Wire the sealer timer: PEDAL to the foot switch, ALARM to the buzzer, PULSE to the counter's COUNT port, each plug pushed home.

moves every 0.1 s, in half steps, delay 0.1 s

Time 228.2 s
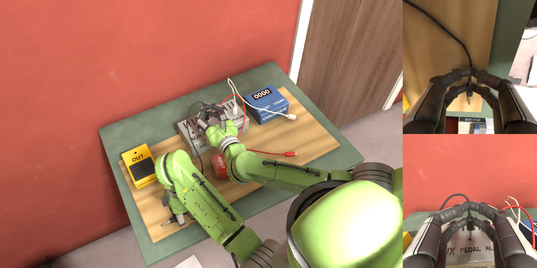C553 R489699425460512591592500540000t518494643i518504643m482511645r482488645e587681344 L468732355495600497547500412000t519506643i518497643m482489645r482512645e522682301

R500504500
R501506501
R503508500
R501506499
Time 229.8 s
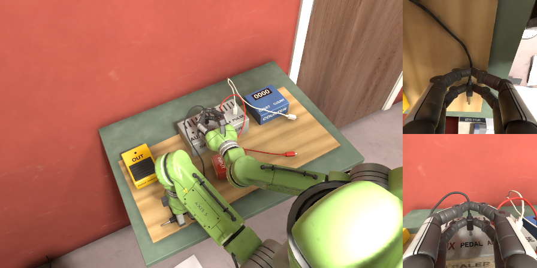C553 R489704425460511591592500540000t518494643i518504643m482511645r482488645e586682345 L468732355495600497547500412000t519506643i518497643m482489645r482512645e522682301

hold
R503506500
hold
R503508500
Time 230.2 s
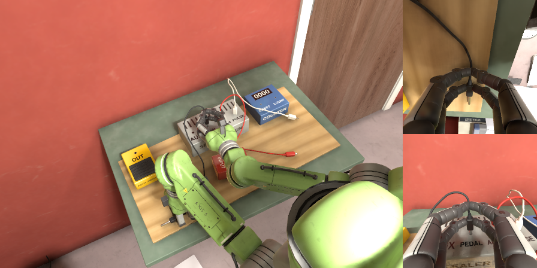C553 R489704425460511591592500540000t518494643i518504643m482511645r482488645e586682345 L468732355495600497547500412000t519506643i518497643m482489645r482512645e522682301

R500510500
R500512500
R503512500
R503514500
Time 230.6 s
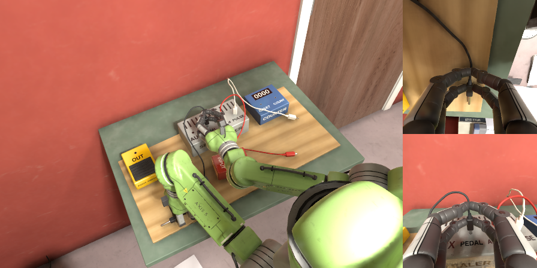C553 R489705425460511591592500540000t518494643i518504643m482511645r482488645e585682345 L468732355495600497547500412000t519506643i518497643m482488645r482512645e522682301

R503516500
R503516500
hold
hold
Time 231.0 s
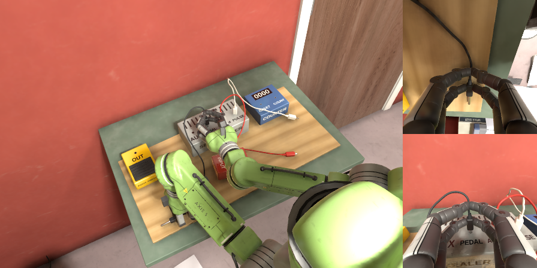C553 R489705425460511591592500540000t518494643i518504643m482511645r482488645e585682345 L468732355495600497547500412000t519506643i518497643m482488645r482512645e522682301

R503516500
R503518500
R503520500
R503522500
hold
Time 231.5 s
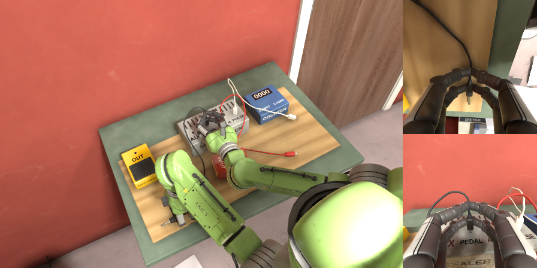C553 R489706425460511591592501540000t518494643i518504643m482511645r482488645e585682345 L468732355495600497547500412000t519506643i518497643m482488645r482512645e522682301

hold
hold
R503514500
R503516500
R503518500
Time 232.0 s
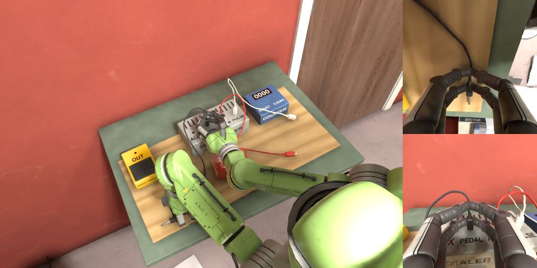C553 R489706425460511591592501540000t518494643i518504643m482511645r482488645e585682345 L468732355495600497547500412000t519506643i518497643m482488645r482512645e522682301

R503520500
R503520500
R503520500
hold
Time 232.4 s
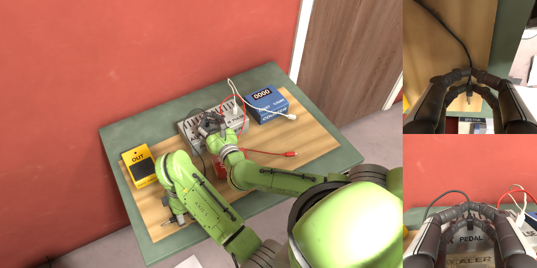C553 R489708425460511591592501540000t518494643i518504643m482511645r482488645e585683345 L468732355495600497547500412000t519506643i518497643m482488645r482512645e522682301

hold
R504516501
R504520501
R504522501
R504524501
R504526501
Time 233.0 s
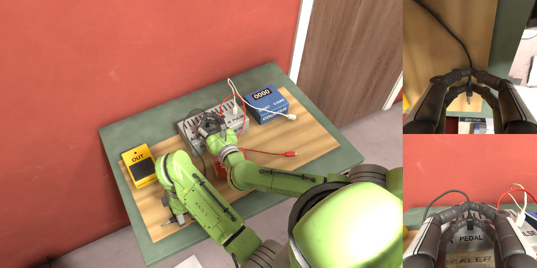C553 R489708425460510591592501540000t518494643i518504643m482511645r482488645e585683345 L468732355495600497547500412000t519506643i518497643m482488645r482511645e522682301

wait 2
R504526501
R504530501
R504532501
R506534500
hold
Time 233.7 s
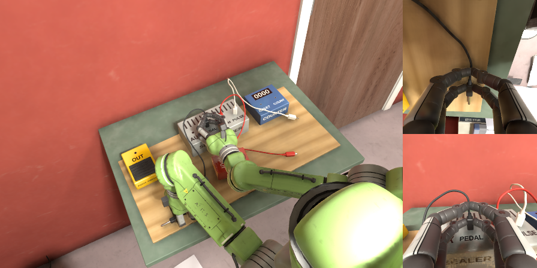C553 R489708425460510591592501540000t518494643i518504643m482511645r482488645e585683345 L469732355495600497547500412000t519506643i518497643m482488645r482511645e522682301

hold
R506530500
R506526500
R504522501
R504516501
